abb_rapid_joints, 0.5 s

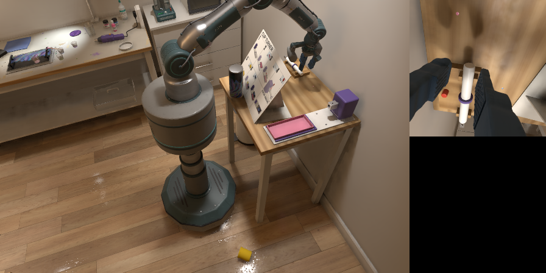R joints 3 55 78 17 46 -94, 700 16 937, 4 21 -98, -98 20 0, 36. Torso joints 286. Base. Camera -141 -995 1843, 16 64 -75, 93 -34 -10
MoveAbsJ [3.2,55.4,77.7,17.3,46.2,-93.9], vmax, fine, tool0;
g_MoveTo 36.0;
Set_torso [285.8];
Set_base [0.0,0.0,0.0];

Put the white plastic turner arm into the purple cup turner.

MoveAbsJ [3.0,58.3,75.7,19.1,47.2,-102.4], vmax, fine, tool0;
Set_base [0.1,0.2,0.0];
